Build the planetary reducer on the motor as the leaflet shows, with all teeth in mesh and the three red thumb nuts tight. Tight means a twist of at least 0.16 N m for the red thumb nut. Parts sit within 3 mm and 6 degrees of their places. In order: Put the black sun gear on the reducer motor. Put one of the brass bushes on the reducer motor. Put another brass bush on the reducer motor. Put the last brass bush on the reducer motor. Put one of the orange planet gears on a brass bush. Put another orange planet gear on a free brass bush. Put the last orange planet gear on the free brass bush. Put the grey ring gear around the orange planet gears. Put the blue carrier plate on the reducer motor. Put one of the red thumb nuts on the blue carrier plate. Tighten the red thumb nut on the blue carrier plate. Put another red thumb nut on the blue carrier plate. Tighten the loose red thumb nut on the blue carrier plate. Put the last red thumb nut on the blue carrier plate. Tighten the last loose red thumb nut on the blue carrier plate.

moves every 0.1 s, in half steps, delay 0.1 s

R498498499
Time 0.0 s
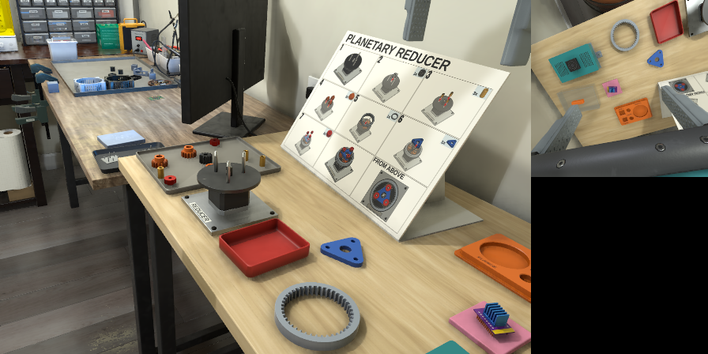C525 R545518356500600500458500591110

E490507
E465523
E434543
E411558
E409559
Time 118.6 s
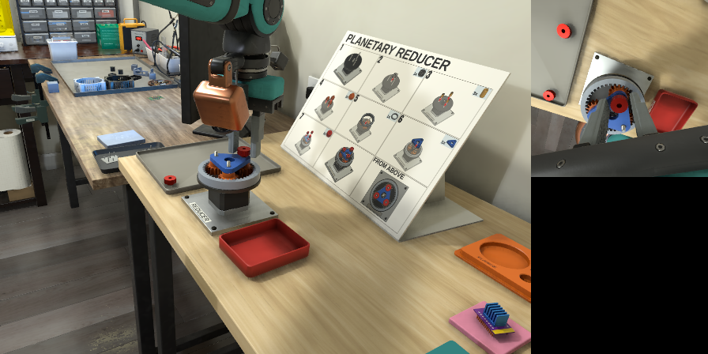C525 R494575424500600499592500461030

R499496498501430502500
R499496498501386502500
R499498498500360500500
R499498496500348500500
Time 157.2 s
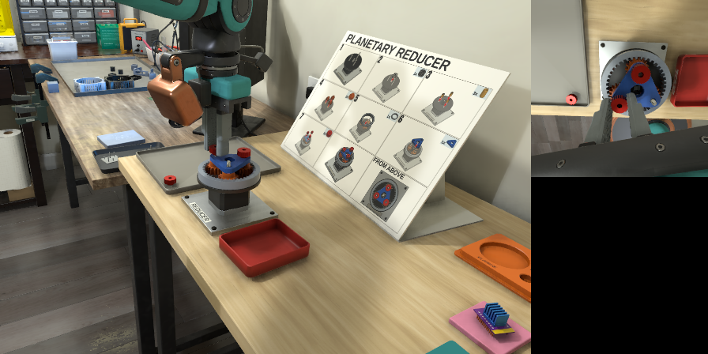C525 R482574424500600500570500428022

R500498497500630500500
R500496497500648500500
R499496497500654500500
R499496498500656500500
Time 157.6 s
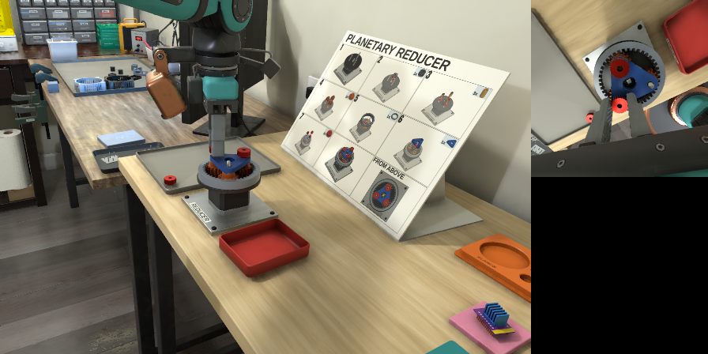C525 R482574424500600499505499400022

R498496498500656498500
R498496498500656498500
R499496498500656500500
R499496498502656499500
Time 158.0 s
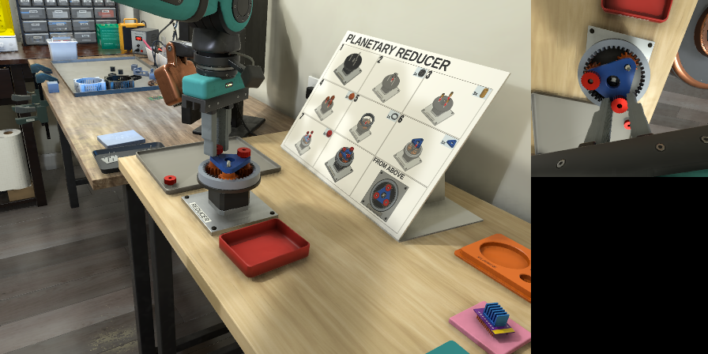C525 R482574424500600499430499429022

R499496499501658499500
R500496500501658498500
R501496498501658498500
R500496498500656498500
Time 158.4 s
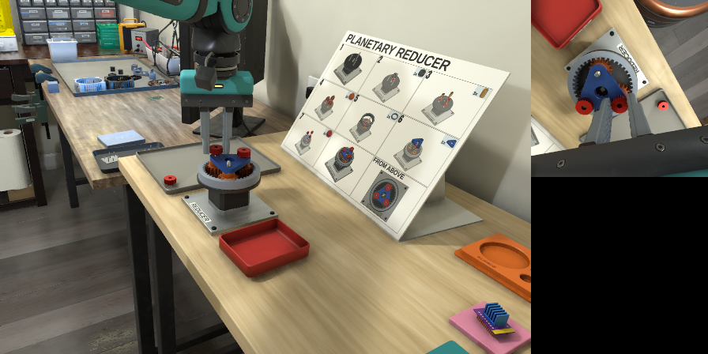C525 R482574424500600500400500505022

R500496498500656498500
R500496500500656500500
R500496500500656500500
R502496499500656500500
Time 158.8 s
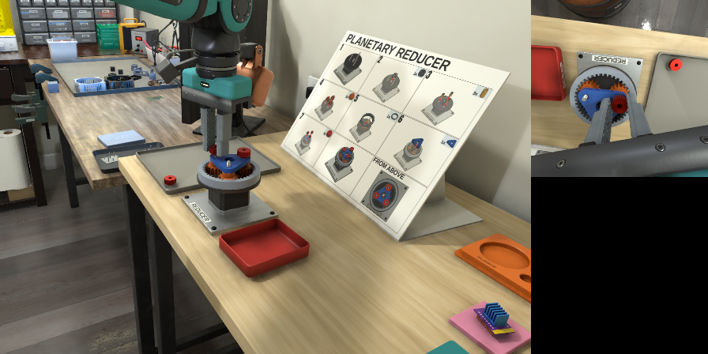C525 R482575424499600500437500577022

R501496498501656498500
R501496498501656498500
R502496499501658498500
R502496498500658498500
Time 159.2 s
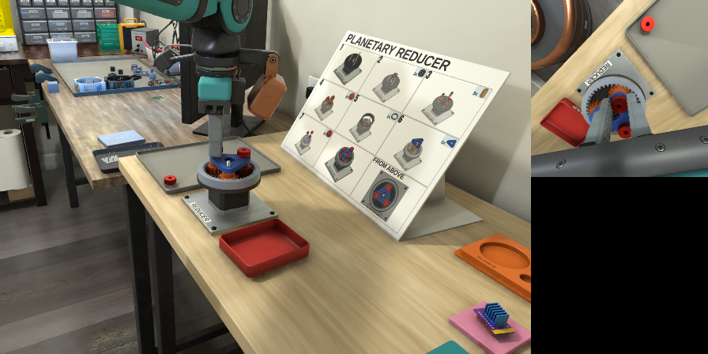C525 R482575424500600500515500599022

R502496498500658498500
R501496497499656498500
R501496497500656500500
R500496497500656500500
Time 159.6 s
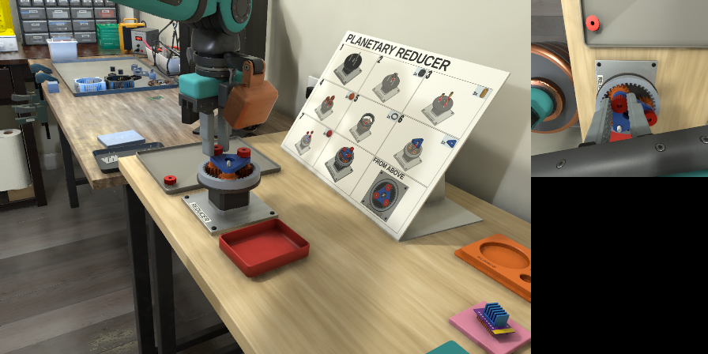C525 R482575424500600500584500555022

R499496497500656500500
R501496496498648499500
R501496496500610500500
hold
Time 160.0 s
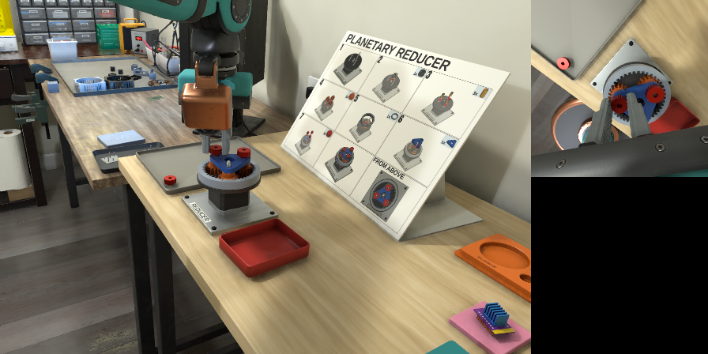C525 R482575424501600500598500480022

R499496496500528500500
hold
hold
hold
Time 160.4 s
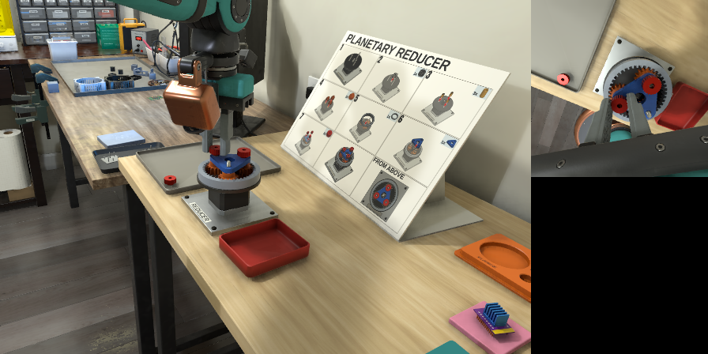C525 R482575424501600500595499468022

R499496496501498502514
R499496496501498502509
hold
R499498498
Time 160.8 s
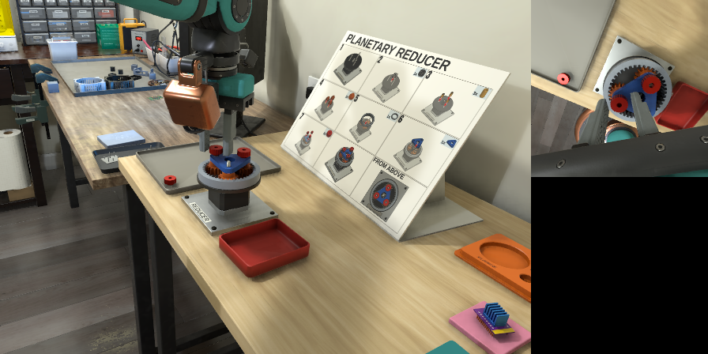C525 R482574424500600500595500468031

R499498498500492500500
R499498498500454500500
R499498498499408498500
R499498498499370498500
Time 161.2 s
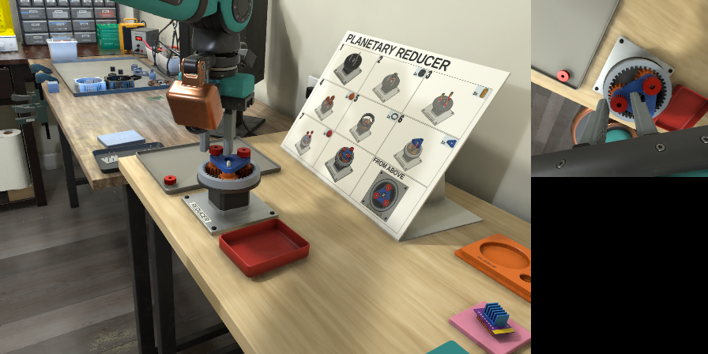C525 R482574424500600500599500485031

R498498498500352500500
R498498498500346500500
R498498500500344500500
R498498499500344500500
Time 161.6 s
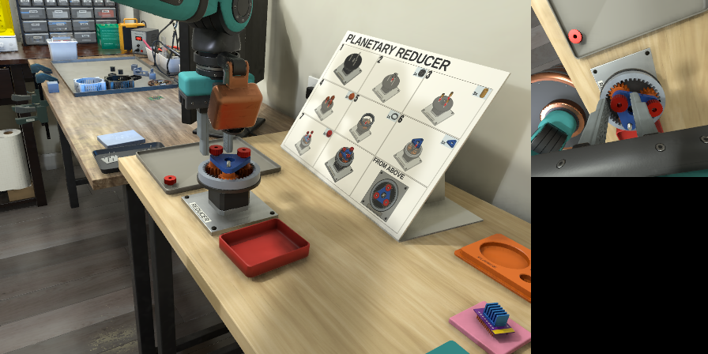C525 R482574424500600500580500561031

R498498499500344500500
R499498498500344500500
R498498496502342499500
R499498498502342499500
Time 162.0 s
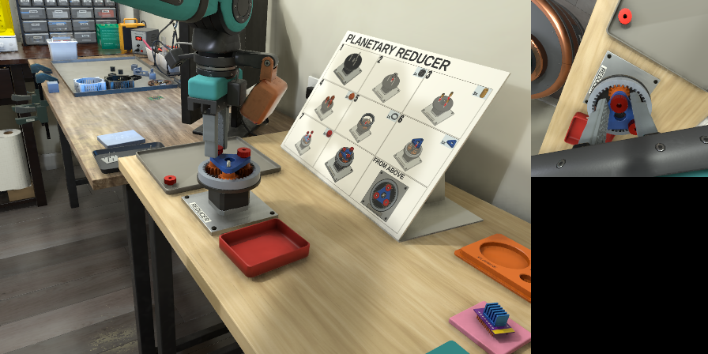C525 R482575424500600500508501600031

R500498498502344500500
R500498498500344500500
R499498497500344500500
R499496497500344500500
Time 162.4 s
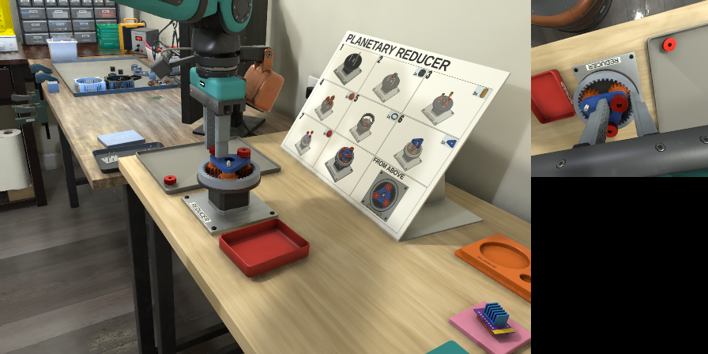C525 R482575424500600500431500573031

R499496499501344501500
R499496498501344502500
R499498498500344500500
R500498498500344500500
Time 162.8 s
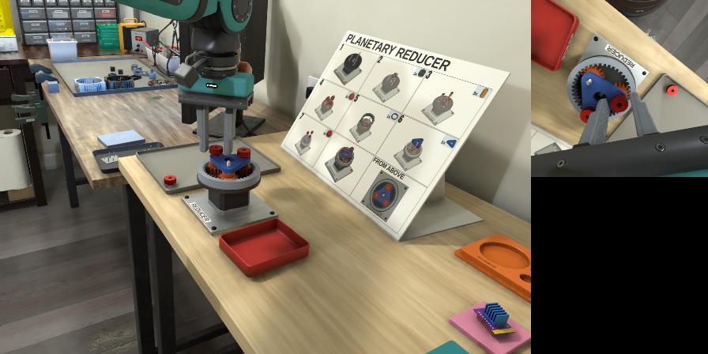C525 R482574424500600500400500498031

R500498498500344500500
R499498498500342500500
R499498497500342500500
R500498497500342500500
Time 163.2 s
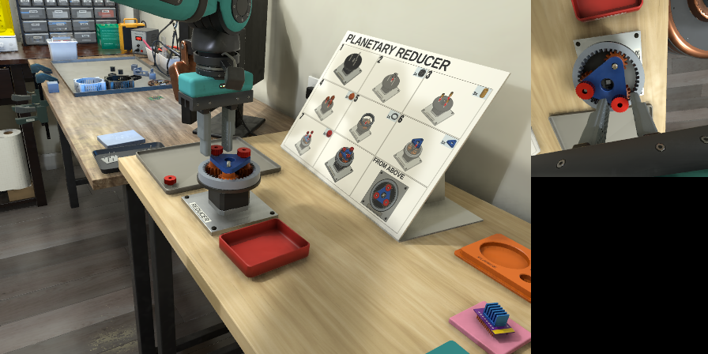C525 R482575424500600500435500424031

R500498497500344500500
R499498498500344500500
R499498498500344500500
R498498498500344500500
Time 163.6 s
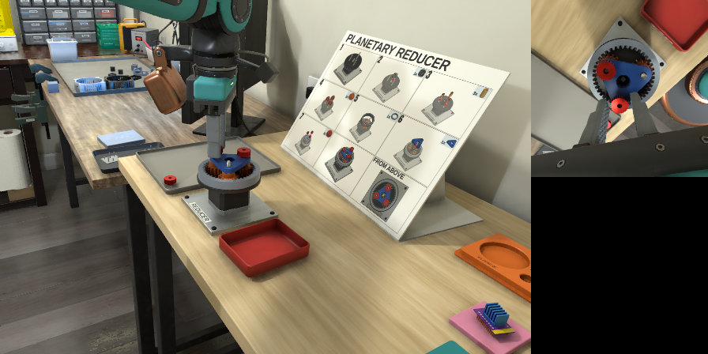C525 R482575424500600500513500401031

R498500498500352500500
R499500497500390500500
hold
hold
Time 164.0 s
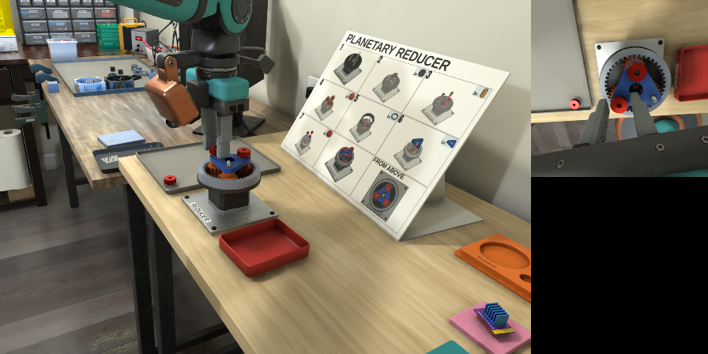C525 R482575424500600500571500430031

R499496499499492499500
hold
hold
R499498499500500500470
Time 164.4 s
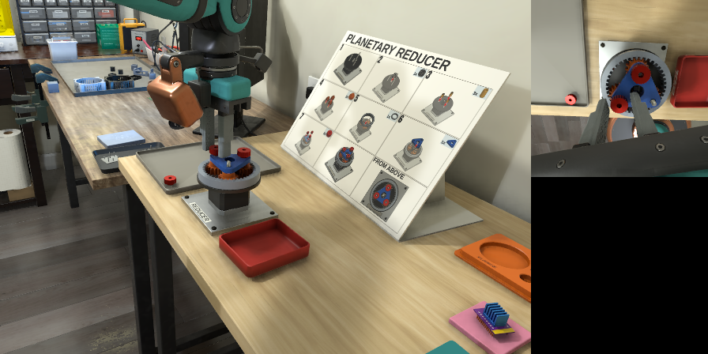C525 R482575424500600500573500432031

hold
hold
hold
R500498497500508500500
R500498497500546500500
